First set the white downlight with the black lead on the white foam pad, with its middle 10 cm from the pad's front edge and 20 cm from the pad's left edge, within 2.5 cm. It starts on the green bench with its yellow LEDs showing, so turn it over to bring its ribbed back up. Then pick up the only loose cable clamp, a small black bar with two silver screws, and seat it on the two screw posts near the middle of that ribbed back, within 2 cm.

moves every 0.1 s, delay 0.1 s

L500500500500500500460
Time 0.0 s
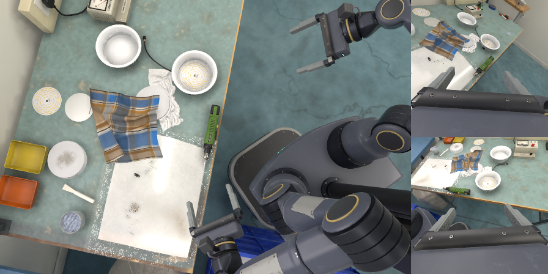C583 R567678332426566489488504599110e668608295 L507683232477554581588476542110e565603226

L495502505498502503460
L488505513495505506460
R501499499 L480509522492508510500
L475512528491510513460
L472514533489512515460
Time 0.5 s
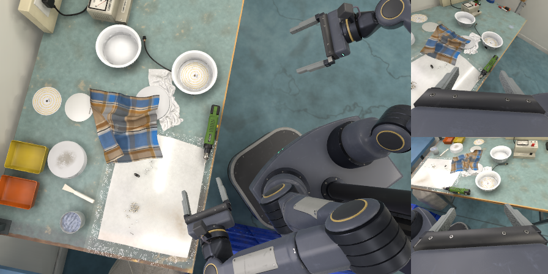C583 R567678332425566489488504599110e668608295 L501686239478559578593489535084e566603224

L468516538486514517469
L470517541486516518500
L475517542486517518500
L482518542485518518500
L487518543485519518500
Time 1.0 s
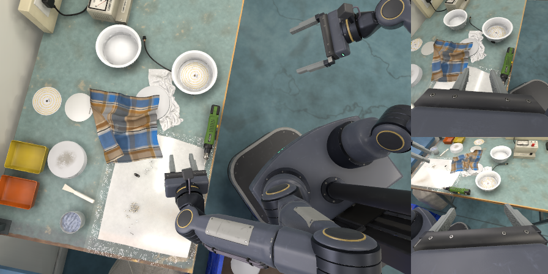C583 R567678332426566489488504599110e668608295 L486696260480571568597524504046e558603213

L495516541486518516500
L501515539487518514500
L506513535489517512500
L508511529491514510500
L510509525492512509500
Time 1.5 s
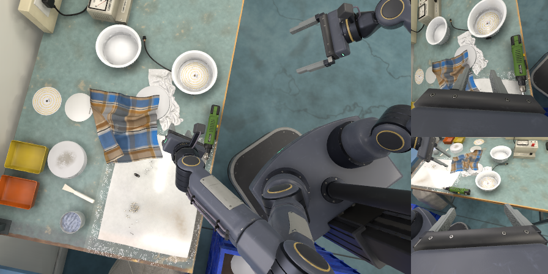C583 R567678332426566489488504599110e668608295 L485704281481580556583544465046e541607206

L510507523493511508500
L512508525493512507500
L516510527492514507500
L520512528491515508500
L523513531490516509500
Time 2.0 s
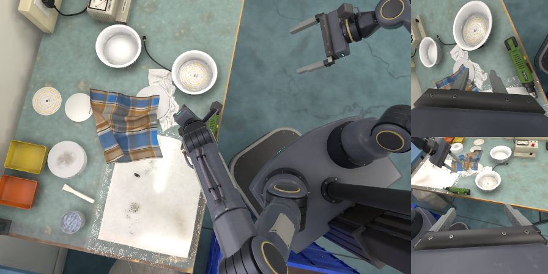C583 R567678332426566489488504599110e668608295 L492710295482585549565548441046e525612207

L527515535489518509500
L525519535490517508500e470517539
L516523528493512506500e474518537
L509524521496507503500
L503522515498504501500
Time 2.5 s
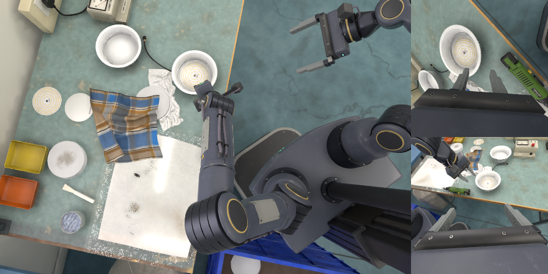C583 R567678332426566489488504599110e668608295 L503721312482590539540543419046e510620225

L500516509
L500508503
hold
L500499499
hold
hold
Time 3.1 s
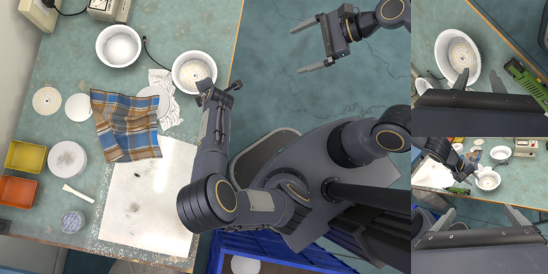C583 R567678332426566489488504599110e668608295 L503726316483591538538542417046e506624233

hold
L501498499
hold
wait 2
L499508503
L498517507
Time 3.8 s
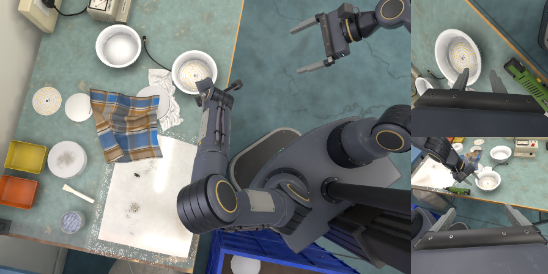C583 R567678332426566489488504599110e668608295 L503726316483591538538542417046e506624232

L498521509
L498520508
L498517506
L498512505e493510510
L499506502e495506505
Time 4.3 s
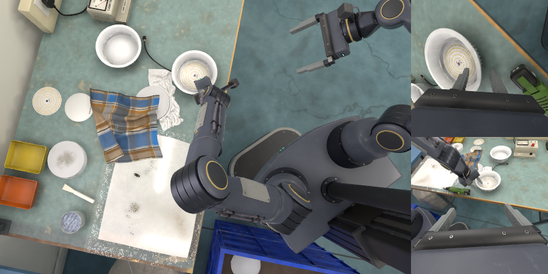C583 R567678332426566489488504599110e668608295 L501737320483591538538542417046e502629241

Le499502502
hold
hold
L500499500500500501460
L500499500500500501460
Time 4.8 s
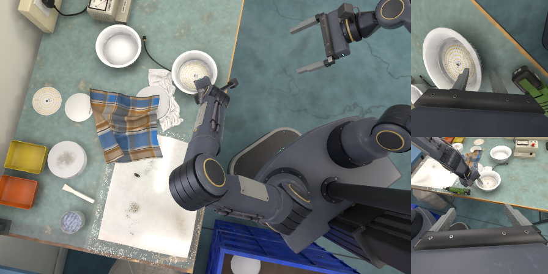C583 R567678332426566489488504599110e668608295 L501738321483591538538542417046e501631242

L501500499500500500460
L501500499500500500462
hold
hold
L500497499
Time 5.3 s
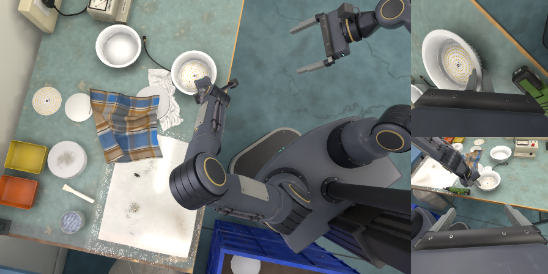C583 R567678332426566489488504599110e668608295 L501738321482591538537542417009e501631242

L500488499
L501477500500501499500
L501467500500502499500
L500460499499503500500
L501451500499505500500e506489476
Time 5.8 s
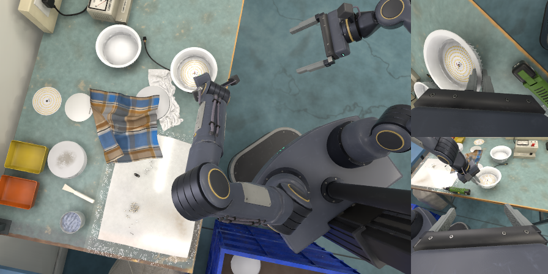C583 R567678332426566489488504599110e668608295 L501728320484591537536541416009e503628238

L501448499498507499500
L501444499497508499500
L502445499496508499500
L502443499495509499500
L501444498494509498500e504497496
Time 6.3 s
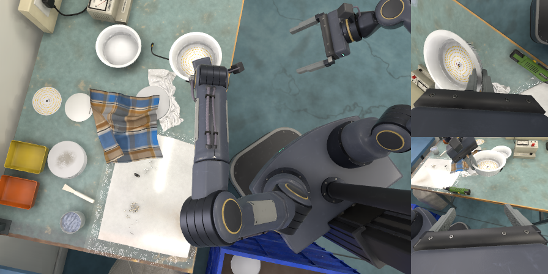C583 R567678332426566489488504599110e668608295 L502699320491594533525534410009e508621226

L501443496492510499500e501500502
L500444493491510499500
L499446490490511499500
L497447485489511499500
L495452478487511500500
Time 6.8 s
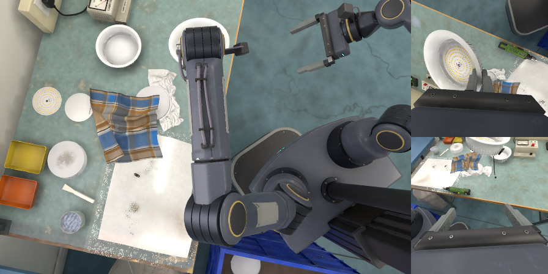C583 R567678332426566489488504599110e668608295 L502670316499598518507518402009e510620227

L493460471485511501500
L491468465484510501500
L490477463484509502500
L490486465486507502500e512491500
L492494471488504502500e523484498
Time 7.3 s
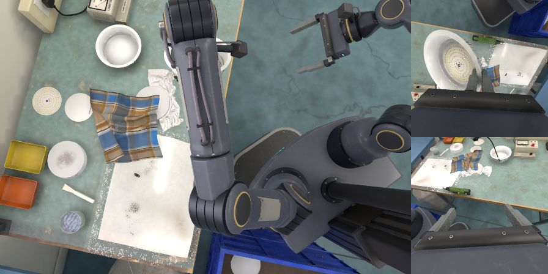C583 R567678332426566489488504599110e668608295 L498652300499600491487491401009e512619232

L494496474490503502500e529482498
L494497474491503502500e530484499
L492497472490502503500e529486500
L492497471490501503500e526488501
L492497471490501502500e524490501
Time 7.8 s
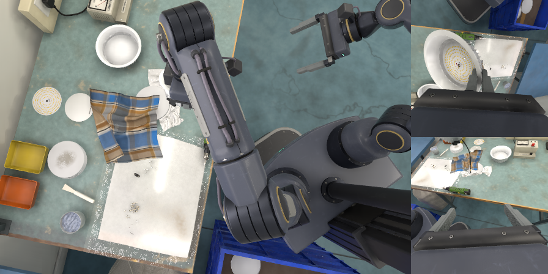C583 R567678332426566489488504599110e668608295 L493651285495596472483471406009e526611232

L491498468489501502500e523492502
L490497463487501503500e522493501
L490497460486501503500e519494499
L488497455484500504500e516495498
L487497452482499504500e511497497
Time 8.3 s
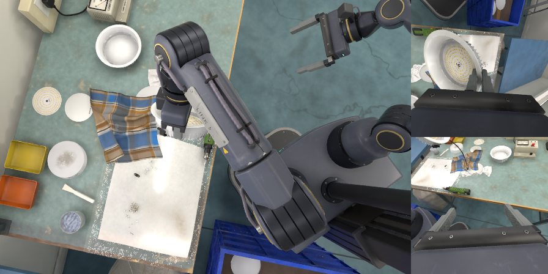C583 R567678332426566489488504599110e668608295 L488650267490586451482450415009e538606231

L487498451481498504500e506498496
L488499453481497504500e503499495
L489501454481497504500
L490502458481498504500
L490505460480498504500
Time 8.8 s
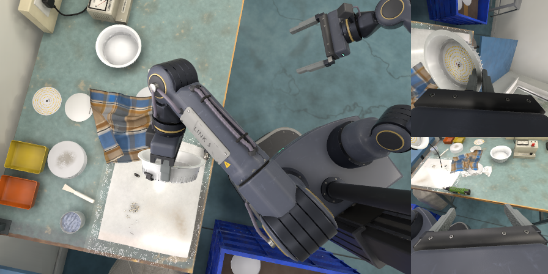C583 R567678332426566489488504599110e668608295 L482650242487564424489423437009e541605228

L490507462481497503500e503500511
L491509465481497503500e508500523
L493510470481498503500e509502531
L494513472481499503500e506506536
L494516474481499503500e499509538
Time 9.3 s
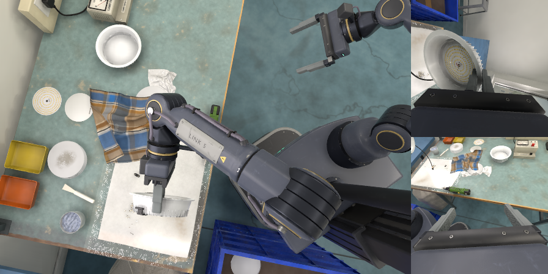C583 R567678332426566489488504599110e668608295 L477655223488533406495405468009e543606236

L495521478481499503500
L496527483481499503500
L497536488482500502500
L498545492484500502500
L500550495486500502500
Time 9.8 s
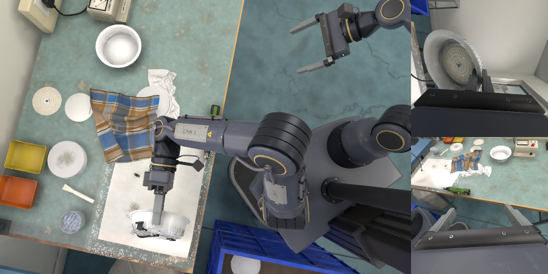C583 R567678332426566489488504599110e668608295 L474671214489498401500400502009e538615260

L501552497489500501500
L501551499493500500500
L501548502497500500500
L502540507
L503531511
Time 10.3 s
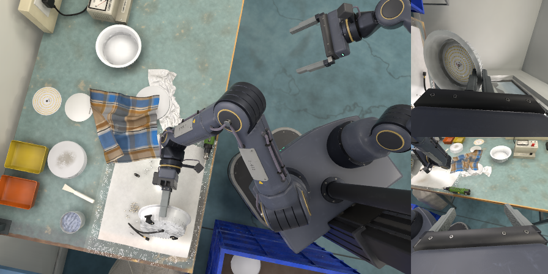C583 R567678332426566489488504599110e668608295 L474697214489482402502402517009e523641282

L502522513
L502514511
L502506506
hold
hold
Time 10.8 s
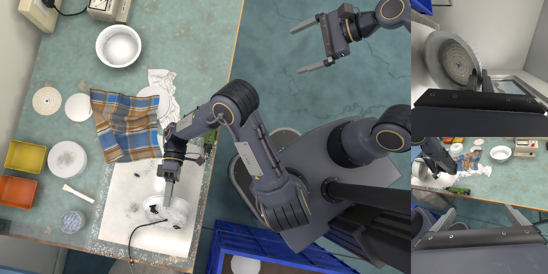C583 R567678332426566489488504599110e668608295 L475706220489483402502401517009e521650286

L500499499
hold
L500499499499500500521
hold
hold
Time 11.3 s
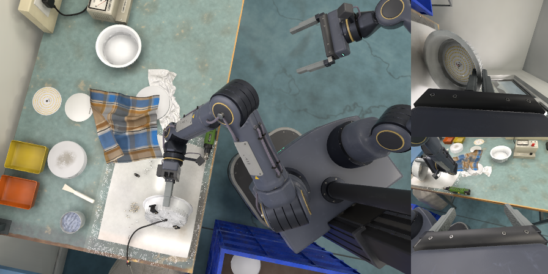C583 R567678332426566489488504599110e668608295 L475706220489483402502402517009e521650287

hold
hold
hold
L501499501502500500522
L502500508508500499500
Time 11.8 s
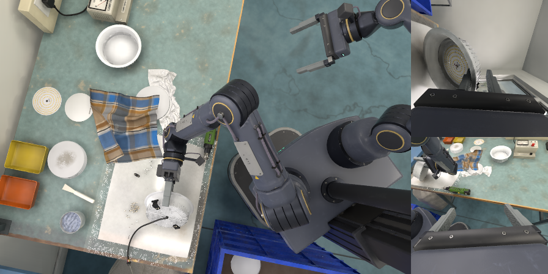C583 R567678332426566489488504599110e668608295 L475706220489482402502402518037e521650287

L503501515515500499530
L502504515518500498500
L502508511518500498530
L501511507518500498500
L501513504519500498521
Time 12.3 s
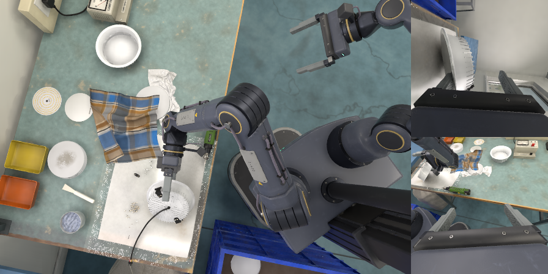C583 R567678332426566489488504599110e668608295 L476709226489511401499401489096e524638280

L501516502519500498500
L501519502519500498500
L500521502518500498500
L501523502518500498500
L501524502519500498500
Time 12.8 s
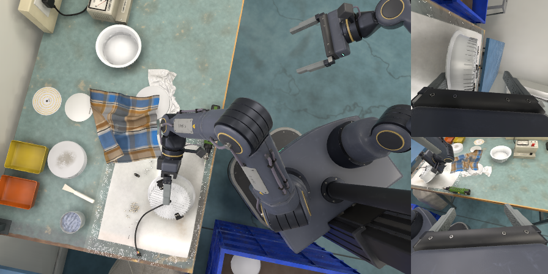C583 R567678332426566489488504599110e668608295 L476718228490541409495409459110e523628270

L501522501520500498500
L501516502519500498500
L501512503518500498500
L501508506516500498500
L502505510513500499500
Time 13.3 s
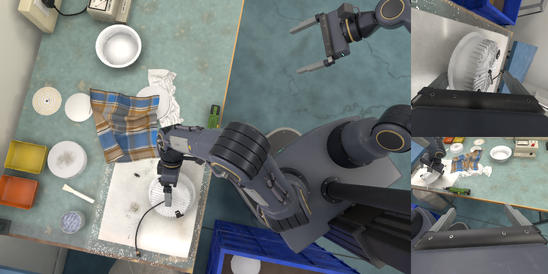C583 R567678332426566489488504599110e668608295 L476729230492572431492430429110e520622257

L502502515508500499500
L503501518504500499500
L503500521
L503499520501500500500
L502500513
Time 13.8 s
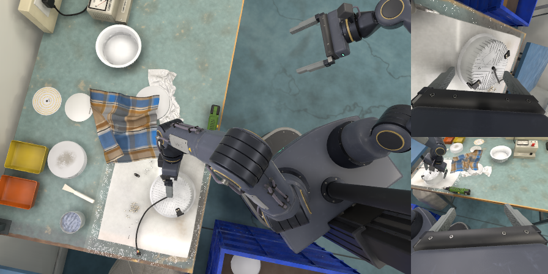C583 R567678332426566489488504599110e668608295 L477730239493579439491438422110e521620254

L501500503
hold
L501499499
L501498500
L501489505
L501479511
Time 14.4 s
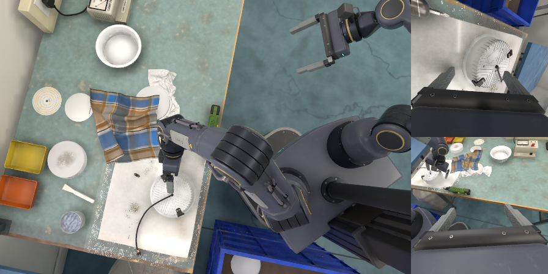C583 R567678332426566489488504599110e668608295 L478730241493579439491439422110e521620255

L501468512500501500500
L500463509500503498460
L493467505501512492460
L485473503502523485460
L480483501503528483500
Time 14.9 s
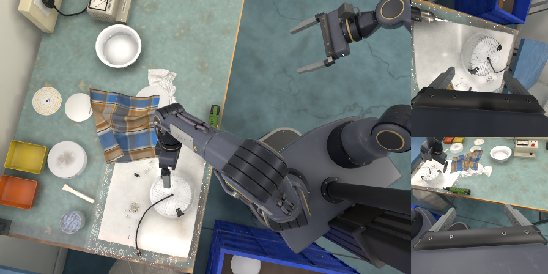C583 R567678332426566489488504599110e668608295 L477715246492580440481440422110e526614247

L480492501503528483460
L481497501503529483460
L480498501502531483472
L481499500502531485500
L480500500502531486500
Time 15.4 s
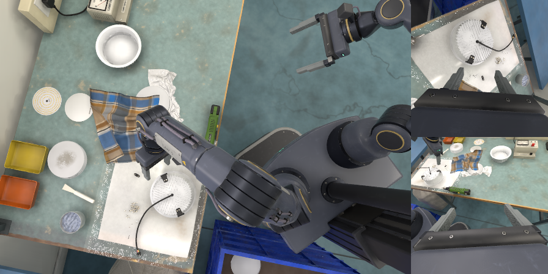C583 R567678332426566489488504599110e668608295 L466710247489586450427459445069e522614238

L481500500502531486500
L481501501502532486500
L480503501502532487500
L481506501501532488500
L481511501501532489500
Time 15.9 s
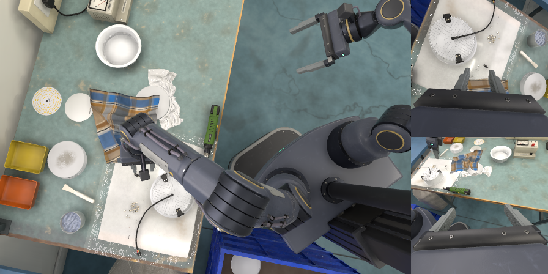C583 R567678332426566489488504599110e668608295 L455711248486591460401483497042e518615234

L481517500501532490500
L483523496501525492500
L487528493501518495500
L491527492501510497500
L495520494501504499500
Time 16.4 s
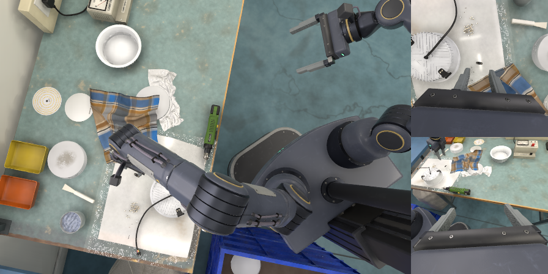C583 R567678332426566489488504599110e668608295 L445721247484594469410500544042e510621234

L498510496
hold
hold
L501499500
hold
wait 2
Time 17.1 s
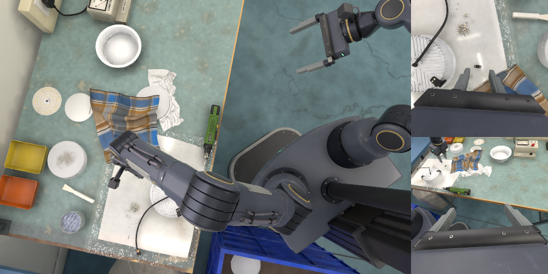C583 R567678332426566489488504599110e668608295 L443727245484594470412500548042e507623234

L502499500
hold
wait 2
L501509496
L501519492
L500524491
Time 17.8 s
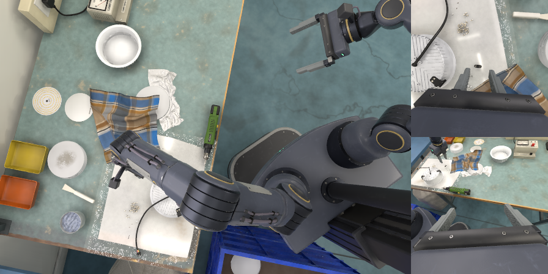C583 R567678332426566489488504599110e668608295 L444729245484594470412500548042e507624234

L499522492
L499518493
L500512495
L500505498
L500501499
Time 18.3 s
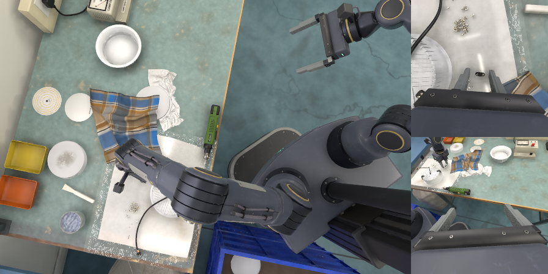C583 R567678332426566489488504599110e668608295 L443740241484594470412500548042e502628236

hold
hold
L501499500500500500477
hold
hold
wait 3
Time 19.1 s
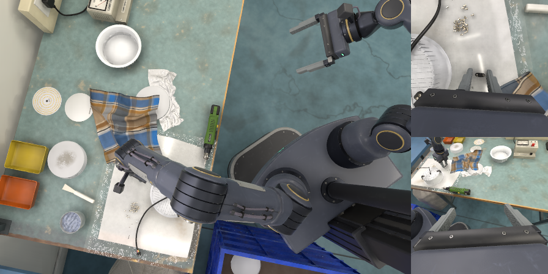C583 R567678332426566489488504599110e668608295 L443740241484594470412500548024e502628236

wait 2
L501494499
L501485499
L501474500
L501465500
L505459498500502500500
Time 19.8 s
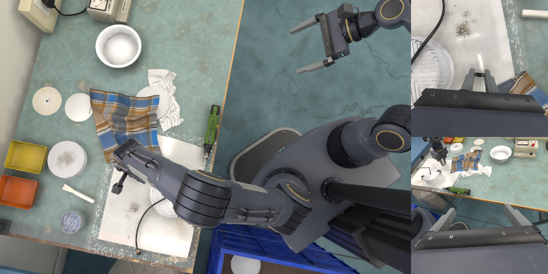C583 R567678332426566489488504599110e668608295 L443734241484594470412500548022e504625234

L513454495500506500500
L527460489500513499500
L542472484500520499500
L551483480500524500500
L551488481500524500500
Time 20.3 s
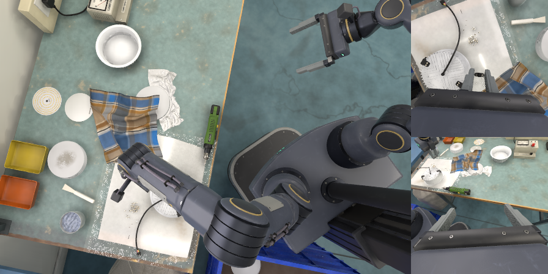C583 R567678332426566489488504599110e668608295 L454715237479594474423500563023e521613220

L547490482500523500500
L540493485500520500500
L532500488500515500500
L520510493499509500500
L510513496499505499500
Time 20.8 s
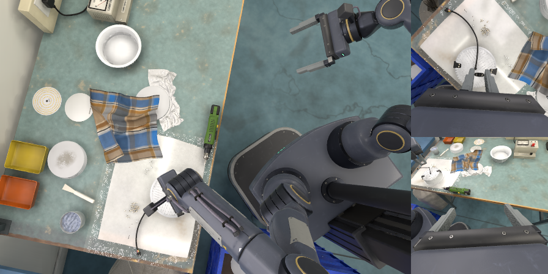C583 R567677332426566489488504599110e668608295 L477711228469594484452499588022e543607200

L504507498
hold
hold
hold
L494507497500501500500
